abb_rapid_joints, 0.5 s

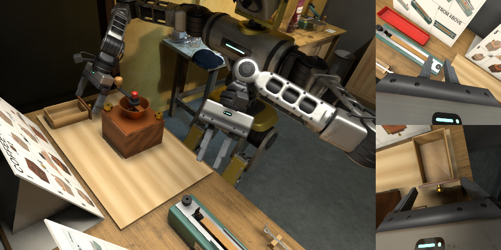R joints 78 73 -91 120 -123 65 58, 455 -309 55, 45 -3 -89, -6 -100 0, 110. L joints 91 53 -79 129 -125 101 89, 462 225 215, 63 22 -74, 34 -94 1, 28. Torso joints 380. Base. Camera 854 452 643, -63 -49 -61, -70 70 16
T_ROB_R: MoveAbsJ [77.8,72.5,-91.1,119.5,-122.5,64.9,58.3], vmax, fine, tool0;
T_ROB_R: g_MoveTo 109.8;
T_ROB_L: MoveAbsJ [91.3,53.4,-78.8,128.8,-124.5,100.5,88.7], vmax, fine, tool0;
T_ROB_L: g_MoveTo 28.2;
Set_torso [379.9];
Set_base [0.0,0.0,0.0];

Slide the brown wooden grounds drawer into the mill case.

T_ROB_R: MoveAbsJ [75.6,72.0,-91.9,118.5,-125.0,62.7,59.3], vmax, fine, tool0;
T_ROB_R: g_MoveTo 110.0;
Set_base [-0.1,0.0,0.0];
